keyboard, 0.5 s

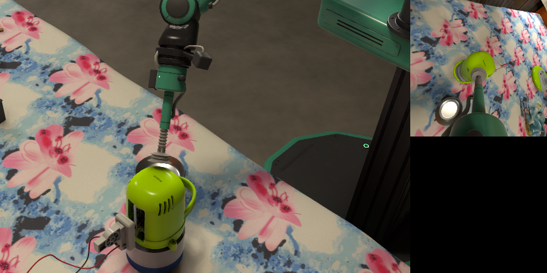R -35 772 758, -9 76 -64, -78 -45 -43, 40. Camera 976, 4 68 73, 100 -6 0

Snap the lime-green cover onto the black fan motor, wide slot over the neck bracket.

> d31 r61 w44 i12 e2 j3
